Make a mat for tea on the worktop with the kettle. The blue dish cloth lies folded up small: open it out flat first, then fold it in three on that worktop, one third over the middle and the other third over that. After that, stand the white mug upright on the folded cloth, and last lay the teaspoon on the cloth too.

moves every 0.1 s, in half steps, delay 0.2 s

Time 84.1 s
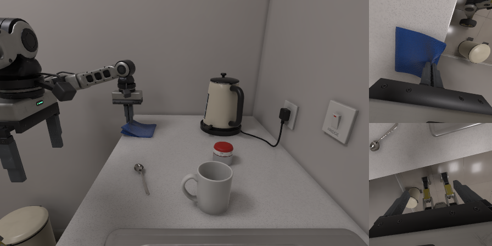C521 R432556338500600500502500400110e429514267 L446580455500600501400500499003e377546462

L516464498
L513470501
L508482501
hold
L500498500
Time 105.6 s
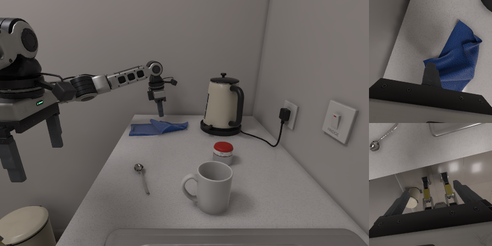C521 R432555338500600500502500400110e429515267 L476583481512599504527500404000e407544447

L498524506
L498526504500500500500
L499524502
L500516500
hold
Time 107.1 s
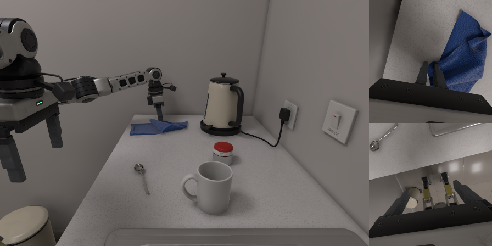C521 R432556338500600500502500400110e429515267 L475590483513599497521494402015e408545446

hold
hold
hold
L502504501502500501495
hold
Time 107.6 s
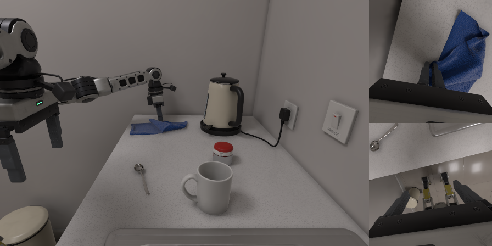C521 R432555338500600500502500400110e429515267 L475590483513599496521494402008e408545446

L500504500500500500500
hold
hold
hold
hold
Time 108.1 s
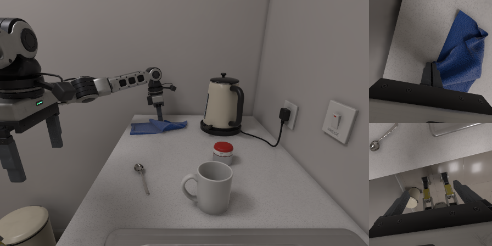C521 R432555338500600500502500400110e429515267 L475590483513599497521494402002e408545446

hold
hold
hold
hold
hold
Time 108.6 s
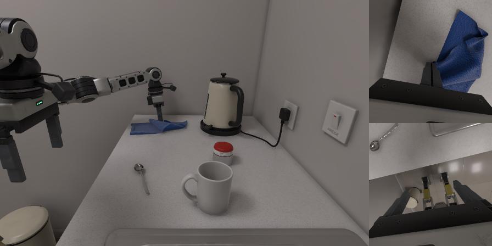C521 R432555338500600500502500400110e429515267 L475590483513599497521494402002e408545446

hold
hold
hold
hold
hold
hold
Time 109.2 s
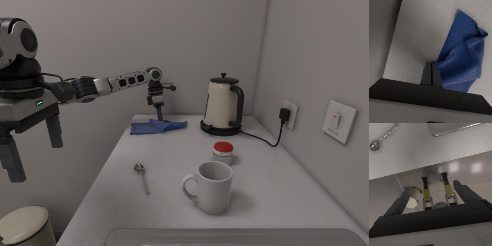C521 R432555338500600500502500400110e429515267 L475590483513599497521494402002e408545446

hold
hold
hold
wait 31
L502496501501500498500
L503480499503500497500
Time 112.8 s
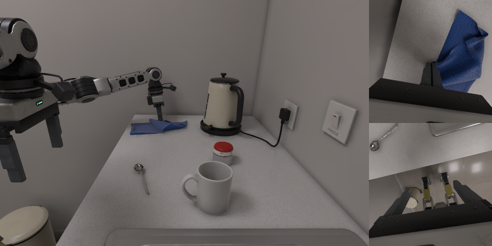C521 R432555338500600500502500400110e429515267 L475590483513599497521494402002e408545446

L502466496504500495500e480492517
L502462494505500493500
L502472496
hold
hold
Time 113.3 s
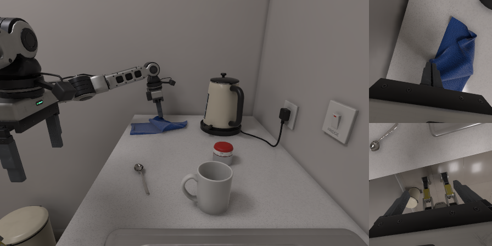C521 R432555338500600500502500400110e429515267 L475582482517599500521497402002e404544449

L500500500
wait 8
L513478479500494500500
L524456458497488501500
L532450440497486503500
L537454433497486503500
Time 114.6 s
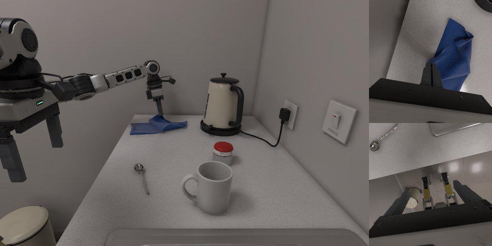C521 R432555338500600500502500400110e429515267 L477579479517599500524496403002e406542447

L542462426499488502500
L542468422499490502500
L542478420498492499500
L545490419499492497500
L545500419501492498500
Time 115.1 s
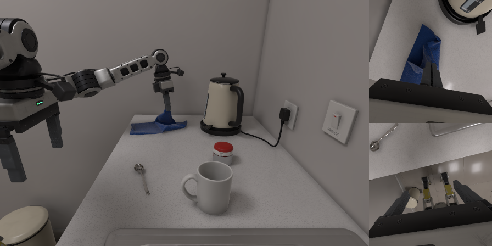C521 R432555338500600500502500400110e429515267 L488568460515599500535495406002e415537438

L545506419501492498500
L544516421499492497500
L543526423500492496500
L541536428500490494500e518512473
L537542433499490493500e514520478
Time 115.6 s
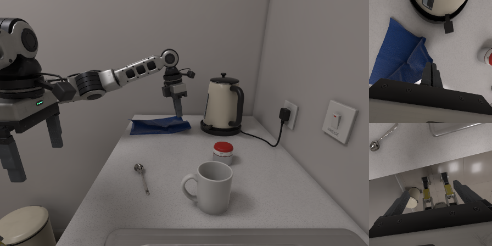C521 R432555338500600500502500400110e429515267 L500570438517598501542494409002e423539427

L529546447499490493500e508530486
L525550456499492491500
L521550465499492491500
L517544470499492491511
L510528482500494494500
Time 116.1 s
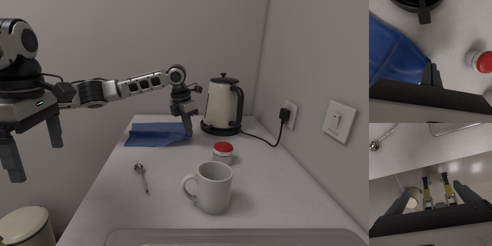C521 R432556338500600500502500400110e429515267 L509582423524597503549491413001e425546423

hold
hold
L499498502500500500513
hold
L501500498
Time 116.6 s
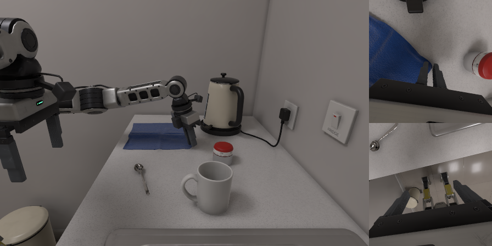C521 R432555338500600500502500400110e429515267 L511587420527596504552489415025e425549423

L507500488
L516494478
L514474482
L507454490
L502446494
